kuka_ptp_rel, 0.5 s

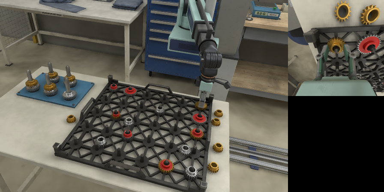R joints -105 83 54 54 0 -83 105, -97 543 45, 0 0 -100, 0 100 0, 45. Torso joints 655. Base. Camera -51 1482 736, 20 -77 -60, -96 -28 4

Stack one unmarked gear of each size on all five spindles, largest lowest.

PTP_REL {A1 0.00, A2 0.31, A3 -0.2, A4 -0.1, A5 -0.01, A6 -0.32, A7 0.00}
GRIP(15.7)
